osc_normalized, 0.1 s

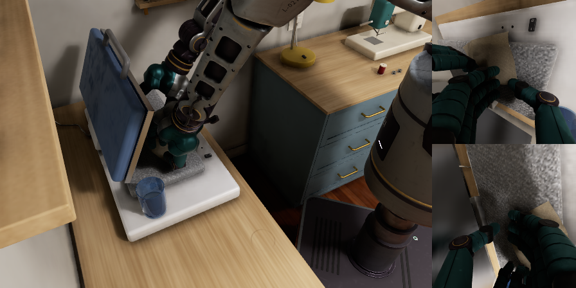R 952 119 915, 48 29 -83, -71 -42 -56, 19, tips 0 -25 231, 37 23 235, 0 23 234, -37 22 235. L 826 212 905, 47 -28 -84, -58 62 -53, 20, tips 0 25 232, 37 -23 235, 0 -23 234, -37 -23 234. Camera 440 861 1625, 23 -69 -69, -95 -31 -1

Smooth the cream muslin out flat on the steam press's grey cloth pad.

[-0.001, 0.002, -0.020, 0.001, -0.002, -0.005, 0.80, 0.000, 0.000, 0.000, 0.000, 0.000, 0.000, 0.000, 0.000, 0.000, 0.000, 0.000, 0.000, -0.002, -0.003, 0.000, 0.000, 0.000, 0.000, 0.75, 0.000, 0.000, 0.000, 0.000, 0.000, 0.000, 0.000, 0.000, 0.000, 0.000, 0.000, 0.000]
